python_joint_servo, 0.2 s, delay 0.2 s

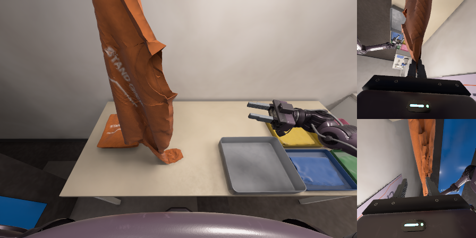R joints 75 92 -100 103 14 65 78, 464 -276 499, 25 97 0, -97 25 0, 50. L joints 170 27 -142 69 -24 85 -65, 493 130 909, 23 -63 -75, 94 34 0, 3. Torso joints 936. Base. Head 0 50. Camera 132 -2 847, 64 0 -77, 0 -100 0
right.servo_j([1.310, 1.608, -1.746, 1.802, 0.237, 1.130, 1.356])
right.gripper.move(0.050)
left.servo_j([2.961, 0.474, -2.471, 1.197, -0.425, 1.488, -1.143])
left.gripper.move(0.003)
torso.move(0.936)
base.move(0.000, 0.000, 0.000)
head.move(0.001, 0.874)

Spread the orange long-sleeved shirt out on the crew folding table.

left.servo_j([2.962, 0.474, -2.471, 1.196, -0.425, 1.489, -1.142])
left.gripper.move(0.005)
